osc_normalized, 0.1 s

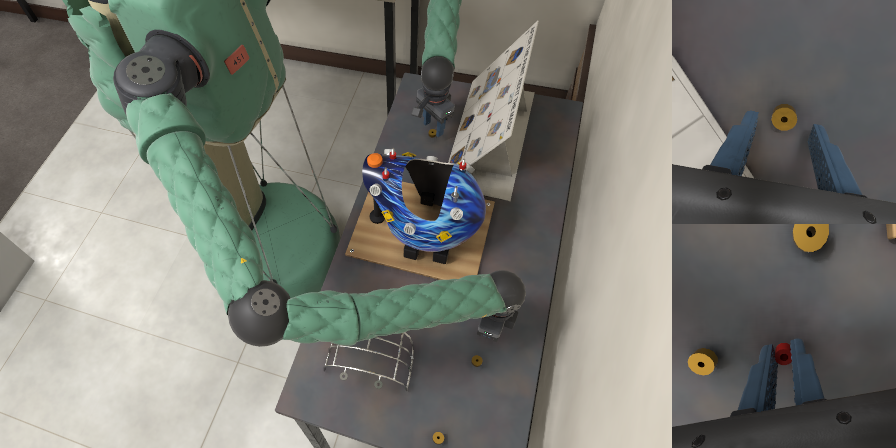R 887 -277 751, 0 0 -100, 1 100 0, 15. L 549 260 761, 0 0 -100, -87 50 0, 48. Base. Camera 881 -822 2044, -30 44 -85, 90 43 -10

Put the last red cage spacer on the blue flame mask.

[-0.041, 0.045, 0.137, 0.000, -0.002, -0.060, 1.00, 0.000, 0.000, 0.000, 0.000, 0.000, 0.000, 0.13, 0.000, 0.000, 0.000]
